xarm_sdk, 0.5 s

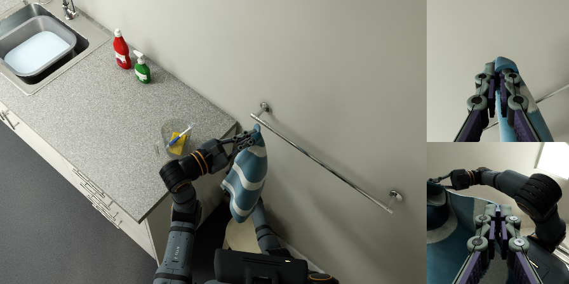R 490 1 175, -24 54 81, -39 71 -59, 3. L 441 -30 594, 45 -89 0, -85 -43 -29, 2. Camera -105 162 1505, 50 -8 -86, -9 -100 5
right.set_servo_cartesian([490.2, 0.6, 175.3, -35.9, 2.3, 27.2])
right.set_gripper_position(20)
left.set_servo_cartesian([441.3, -29.7, 594.3, -90.0, -72.9, -153.3])
left.set_gripper_position(20)

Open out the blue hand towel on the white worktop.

right.set_servo_cartesian([483.2, 2.0, 176.2, -38.9, 10.6, 37.9])
right.set_gripper_position(0)
left.set_servo_cartesian([446.7, -28.1, 593.4, -90.6, -71.9, -152.2])
left.set_gripper_position(0)
